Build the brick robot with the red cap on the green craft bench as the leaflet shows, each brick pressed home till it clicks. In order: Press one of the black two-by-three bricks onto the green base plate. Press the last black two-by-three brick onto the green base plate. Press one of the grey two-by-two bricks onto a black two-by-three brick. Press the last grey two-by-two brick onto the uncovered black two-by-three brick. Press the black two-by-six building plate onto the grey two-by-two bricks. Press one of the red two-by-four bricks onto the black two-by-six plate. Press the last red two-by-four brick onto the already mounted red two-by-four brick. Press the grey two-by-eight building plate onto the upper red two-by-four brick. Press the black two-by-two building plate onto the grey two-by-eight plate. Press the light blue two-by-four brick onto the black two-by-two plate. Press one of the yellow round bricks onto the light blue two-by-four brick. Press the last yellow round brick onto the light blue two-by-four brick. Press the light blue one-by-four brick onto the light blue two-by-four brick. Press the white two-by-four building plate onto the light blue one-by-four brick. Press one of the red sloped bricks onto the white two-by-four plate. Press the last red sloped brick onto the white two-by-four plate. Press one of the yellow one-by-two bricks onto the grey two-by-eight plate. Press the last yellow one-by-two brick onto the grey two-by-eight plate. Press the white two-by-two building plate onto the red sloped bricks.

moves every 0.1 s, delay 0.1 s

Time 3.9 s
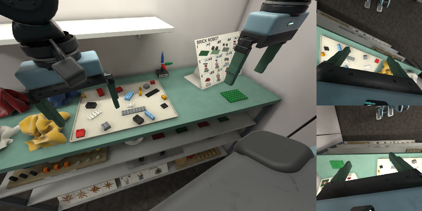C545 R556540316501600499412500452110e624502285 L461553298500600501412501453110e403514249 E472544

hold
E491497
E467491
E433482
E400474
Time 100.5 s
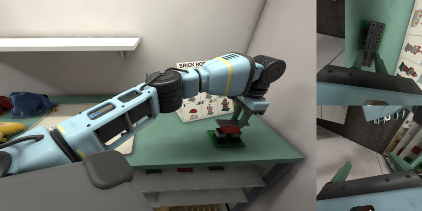C535 R577527191500600499434501575110e580501120 L581582340501600501497499600031e506539324 E548534

L500501500
hold
L497495500
L492486500
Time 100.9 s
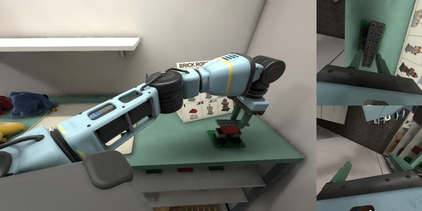C535 R577527191500600499434501575110e580501120 L581582340500600500496500600040e506539324 E548534

L482485500
L468495499500499500500
L457504499500498500500e453503534
L450509499500497500500
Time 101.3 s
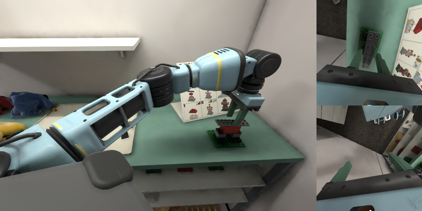C535 R577527191500600499434501575110e580501120 L573578340500600500496500600040e497538331 E548534

L442513498499495500500
L437516498499494500500
L434518498499494501506
L434517498499493501500e437508513
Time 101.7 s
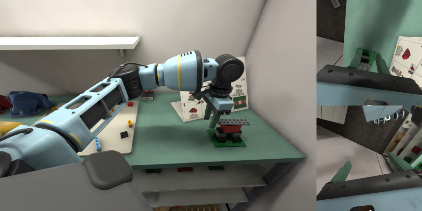C535 R577526191500600499434501575110e580501120 L549582339501600501490499599040e472540344 E548534

L434517498499492501500
L435517498499492500500
L435518498499493501500
L435512501500493501500
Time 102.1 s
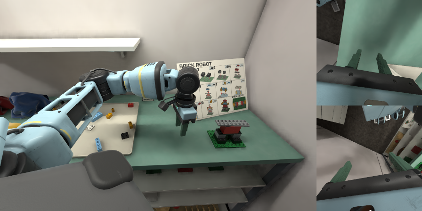C535 R577528191500600499434501575110e580501120 L521591339501600500479500598046e444546348 E548534

L434508504500493501500
L433503506499493500500
L433501508499494500500
L437500508500495501500
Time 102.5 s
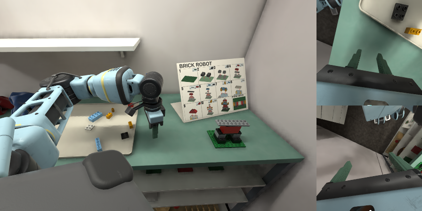C535 R577528191500600499434501575110e580501120 L489595341501600500468500595046e408547338 E548534

L442501508500496501500
L453502506
L468504504499499500500
L484504502e488502490
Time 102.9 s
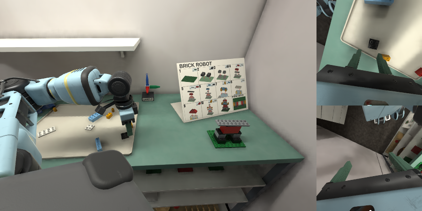C535 R577528191500600499434501575110e580501120 L468595344500600500463500593046e392546327 E548534

hold
hold
hold
hold
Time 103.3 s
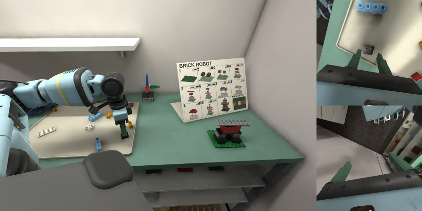C535 R577528191500600499434501575110e580501120 L464596344500600500463501593046e389546324 E548534

L501505499
L502510499
L501516499
L501518499
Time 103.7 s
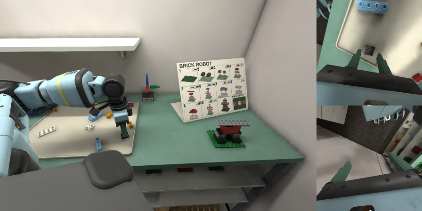C535 R577527191500600499434501575110e580501120 L464598344500600500463500593046e389546324 E548534

L500513500
L500506500500500500460
L500502500500500500460
L500501500500500500460
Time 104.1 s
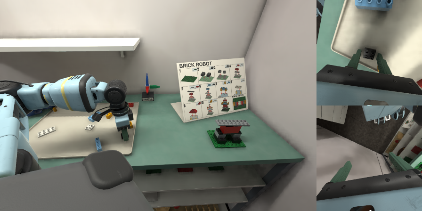C535 R577527191500600499434501575110e580501120 L464603344500600500463500593046e390546325 E548534

hold
hold
L500500500500500500468
L500498500
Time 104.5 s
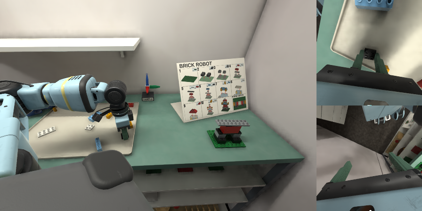C535 R577528191500600499434501575110e580501120 L464604344500600500463500593031e390546325 E548534

L500488500
L504478500
L524479497500501500500
L546486494500502501500
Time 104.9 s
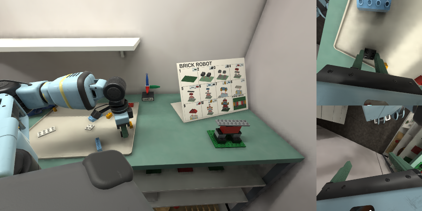C535 R577527191500600499434501575110e580501120 L465599344500600500463500593031e390546325 E548534

L560494493500504501500
L564499493500505500500
L565500492500506499500e564500530
L565498493501506499500
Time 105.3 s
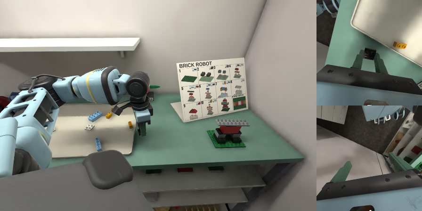C535 R577528191500600499434501575110e580501120 L488595341499600499468500595031e411547340 E548534

L564492496501507499500
L564488498500507499500
L564483501500507499500
L563481502500508500500e563489500
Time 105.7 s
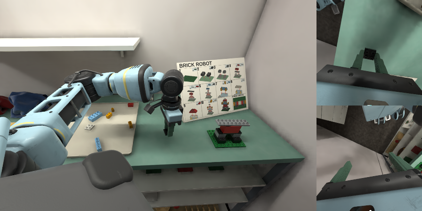C535 R577527191500600499434501575110e580501120 L516592339500600500477500597031e440546348 E548534

L562481502501507500500
L562481502501507499500
L562480502500507499500
L561481503500506499500
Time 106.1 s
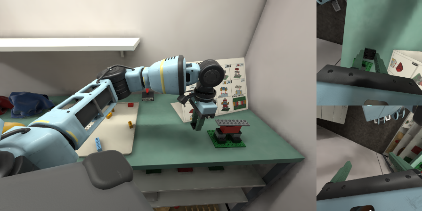C535 R577527191500600499434501575110e580501120 L546582339500600499490501599031e474541344 E548534

L557484503501504499500
L552487503501503499500e551486471
L542493502501502500500
L530499502
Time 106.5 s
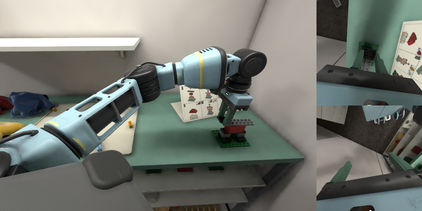C535 R577527191500600499434501575110e580501120 L570575339499600499496501600031e497535331 E548534

L517505503
L507507503
L501505502
hold
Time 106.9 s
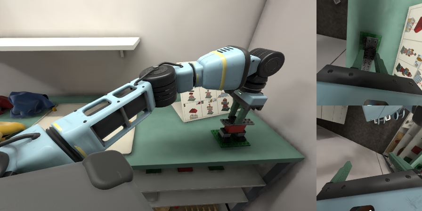C535 R577527191500600499434501575110e580501120 L576577340499600500496500600031e502536327 E548534

hold
hold
hold
L504496501500499500500
L509493501
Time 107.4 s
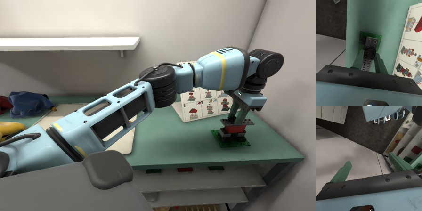C535 R577527191500600499434501575110e580501120 L576577340500600500496500600031e502536327 E548534

L512495500500498499500
L512499501501497499500
L507500502501497500500
L503500501
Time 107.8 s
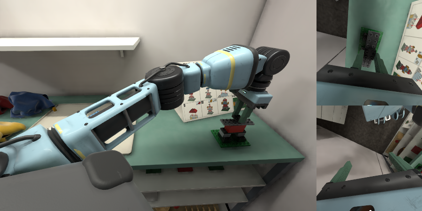C535 R577527191500600499434501575110e580501120 L581576340500600500492500600031e508535322 E548534

L500500500500500500500
hold
L500500500
hold
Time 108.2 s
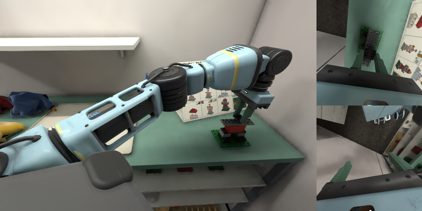C535 R577527191500600499434501575110e580501120 L581576340500600500492500600031e508535321 E548534

hold
hold
L500503499
L500506499
L500506500
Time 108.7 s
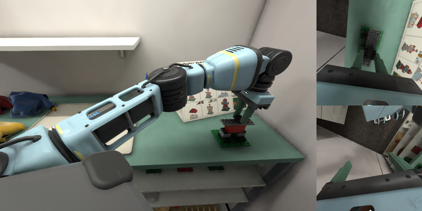C535 R577527191500600499434501575110e580501120 L581577340500600500492500600031e508536322 E548534

L500504500
L500503500
L500504500
L500504500
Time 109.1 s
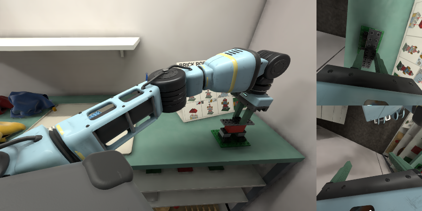C535 R577527191500600499434501575110e580501120 L581578340500600500492500600031e507536322 E548534

L500505500
L500511500
L500517500
L500515500
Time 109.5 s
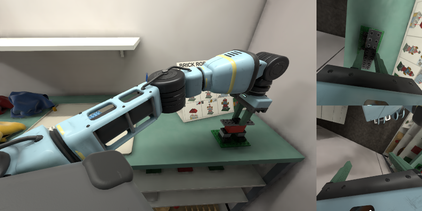C535 R577527191500600499434501575110e580501120 L581580340500600501492499600031e507537323 E548534

hold
L500507500
L500501500
L500500500
hold
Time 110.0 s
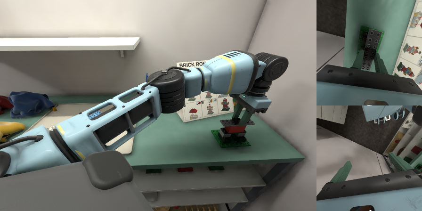C535 R577527191500600499434501575110e580501120 L581580340500600500492500600031e507537323 E548534

hold
L500500500499501500514
L500500500499501500509
hold
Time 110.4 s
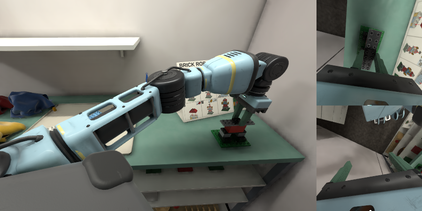C535 R577527191500600499434501575110e580501120 L581580340500600500492500600039e507537323 E548534

hold
L497495500
L491487501
L481486503500499500500e478491518
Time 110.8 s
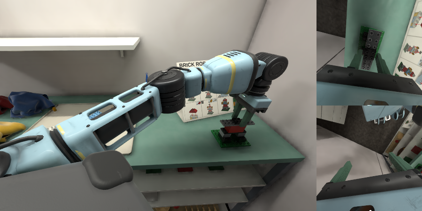C535 R577527191500600499434501575110e580501120 L581579340500600500493500600040e507537323 E548534

L467494504
L456502505500498500506
L448512506500495501500
L443519506499493501500
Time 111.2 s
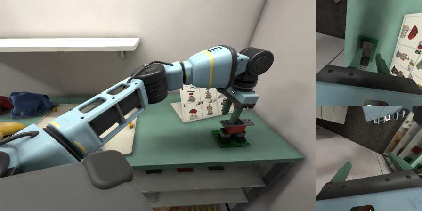C535 R577528191500600499434501575110e580501120 L568577342501600500491500600044e493537334 E548534

L441525506499491500500
L441527506499490500500e440514520
L440527506499489501500
L439525507499487501500
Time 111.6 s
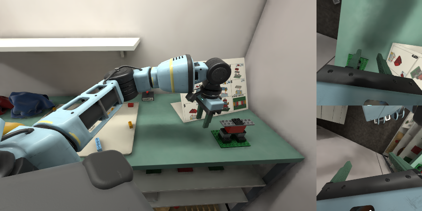C535 R577527191500600499434501575110e580501120 L544586345501600500479500598046e467543346 E548534

L439518509500486501500
L437510512500486501500
L438504515499486500500
L438501516499486500500
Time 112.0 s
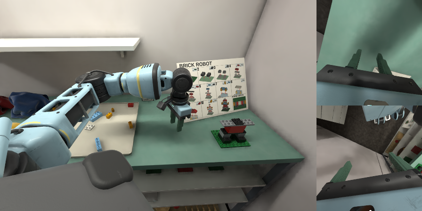C535 R577527191500600499434501575110e580501120 L518594349500600500460500592046e441547348 E548534

L438501516500486501500
L438500516500486501500
L437500517500486500500
L438500516500486500500
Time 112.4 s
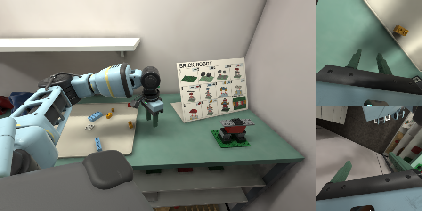C535 R577527191500600499434501575110e580501120 L488594357500600500439500579046e409547339 E548534

L438500516500486501500
L438499516500487501500
L438500516499488501500e463498470
L438500517500488500500e467501470
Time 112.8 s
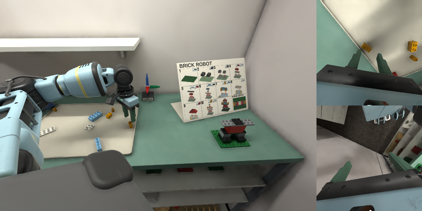C535 R577527191500600499434501575110e580501120 L464594363500600500426500567046e395546329 E548534

L438500517500489500500
L439500516500491500500
L441501515500493501500
L448500514500495501500e486501481
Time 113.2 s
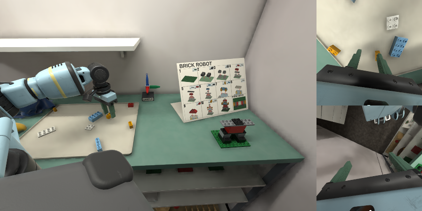C535 R577528191500600499434501575110e580501120 L434595371501600500415501553046e380545314 E548534

L461502511500497501500
L475504507
L487504503
hold
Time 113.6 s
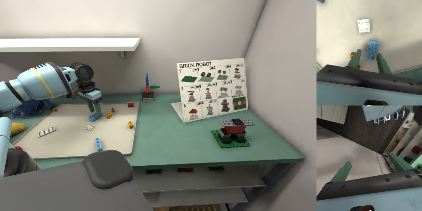C535 R577528191500600499434501575110e580501120 L419596375500600499414500550046e378546310 E548534

hold
hold
hold
L500506501
L500513501500499500500
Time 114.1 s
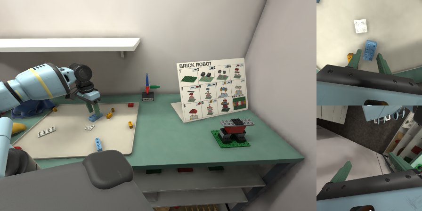C535 R577528191500600499434501575110e580501120 L418596375500600500414500550046e378546310 E548534

L499514501
L500511500
L500507499
L500504500500500500460
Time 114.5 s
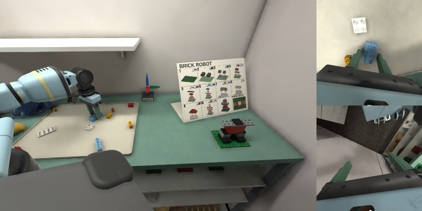C535 R577528191500600499434501575110e580501120 L418601376500600500413500549046e378546310 E548534

L500501500500500500460
L500500500500500500460
L500500500500500500469
L500498500
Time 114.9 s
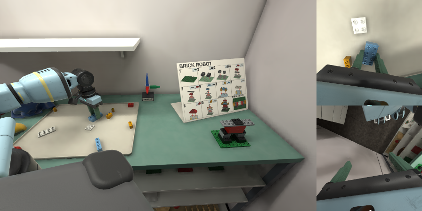C535 R577528191500600499434501575110e580501120 L418602376500600500413500550031e378546310 E548534

L500488500
L504478499
L524479494500502500500e504502506
L545487489500504500500e511503516
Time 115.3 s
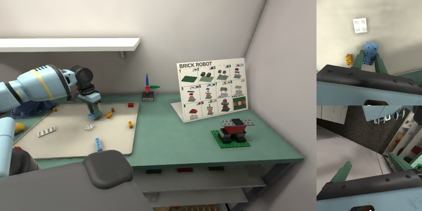C535 R577528191500600499434501575110e580501120 L419598375500600500413500549031e378545310 E548534

L558494485500506500500e515503521
L562498484500508500500
L563501483500509500500
L563501483499510499500
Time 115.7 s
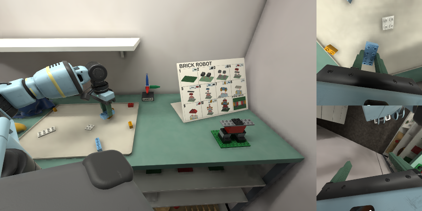C535 R577528191500600499434501575110e580501120 L445594369499600500419499558031e387546322 E548534

L563500483499512499500
L563500483500513499500
L563500483500513499500
L563500484500513499500
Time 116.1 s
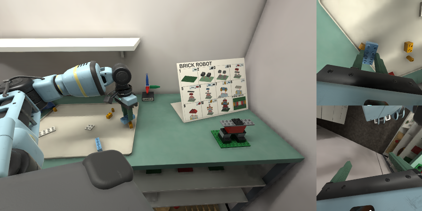C535 R577528191500600499434501575110e580501120 L468594362500600500428500570031e398546332 E548534

L562500484500514500500
L562501484500514500500e555499524
L562500484500514500500
L562499484500514499500
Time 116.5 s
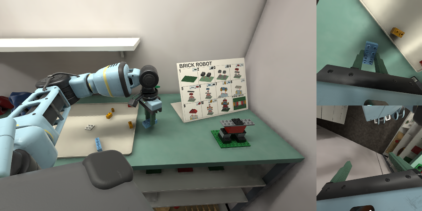C535 R577527191500600499434501575110e580501120 L496594355499600500444500583031e420547343 E548534

L563498483500514499500
L562496485500514499500
L562488488500514499500e562493500
L561480491500513500500e562488495
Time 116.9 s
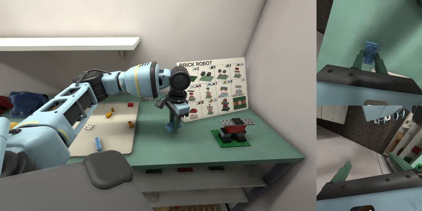C535 R577527191500600499434501575110e580501120 L523592348500600500463500593031e446546348 E548534

L559474492500512499500e560485491
L557473493501511500500e557486486
L558469495501510499500e558483480
L557472495501509499500e559482474
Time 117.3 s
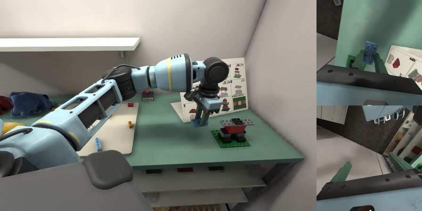C535 R577527191500600499434501575110e580501120 L548582344500600499481501598031e472541344 E548534

L553480495500507499500e554484471
L549487495501505500500
L542495497501502500500
L533499498
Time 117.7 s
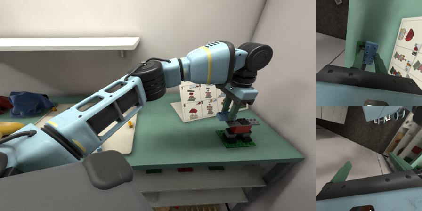C535 R577527191500600499434501575110e580501120 L571572341499600499492501600031e497534331 E548534

L521505499
L510507500
L503506501
hold
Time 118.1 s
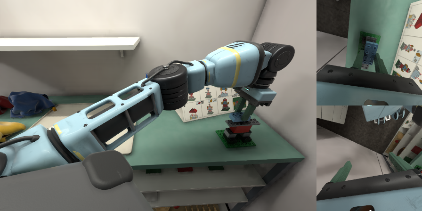C535 R577527191500600499434501575110e580501120 L581573340500600500492500600031e508534321 E548534

L500501501
hold
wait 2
L499500499 B501500500
L497500497 B503499501
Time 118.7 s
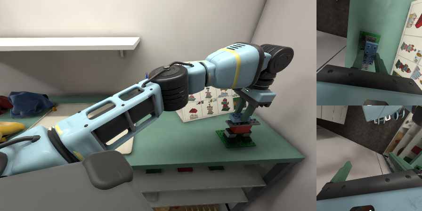C535 R577527191500600499434501575110e580501120 L581574340500600500492500600031e508534321 E548534

L495500495500501500500 B506499501
L494501494 B509499502
L493501493 B512499502
L491501491 B514498502
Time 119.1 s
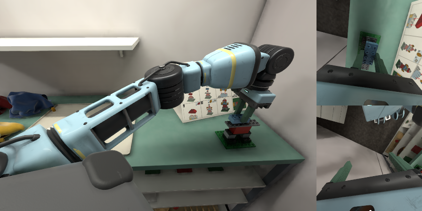C535 R577527191500600499434501575110e580501120 L580574338500600500493500600031e505534324 E548534

L490500490 B514498502
L491500490 B514498503
L490499490499501500500 B514498503
L491500492 B513498503
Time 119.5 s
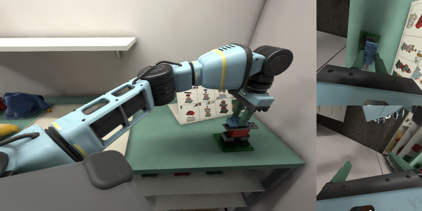C535 R577527191500600499434501575110e581501121 L575574334500600500493500600031e499536330 E548534

L493500493 B511498502
L494500494 B508499501
L495499495 B505499501
hold
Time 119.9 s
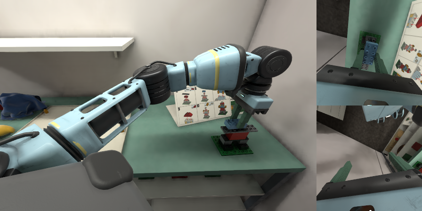C535 R577527191500600499434501575110e580501120 L572574331500600499494501600031e496536331 E548534

hold
hold
E498500
E491502
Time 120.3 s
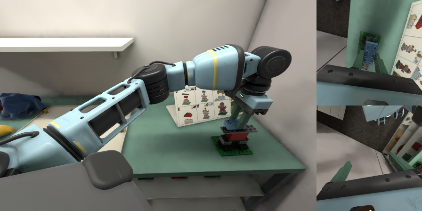C535 R577527191500600499434501575110e580501120 L572574331500600499494501600031e496536332 E548534

E485504
E486504
hold
hold
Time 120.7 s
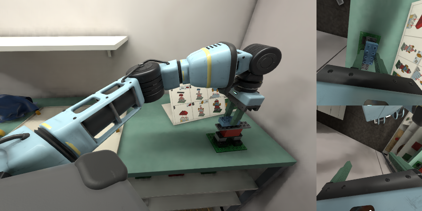C536 R579526195500600499430501571110e585501125 L566574334500600499488501599031e491536331 E545535

hold
hold
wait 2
L505496500
L510493500
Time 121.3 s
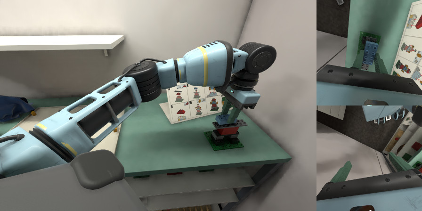C536 R579526196500600499429501571110e586501125 L566574335500600499488501599031e490536331 E545535

L513495500501499500500
L514499500
L509501500
hold
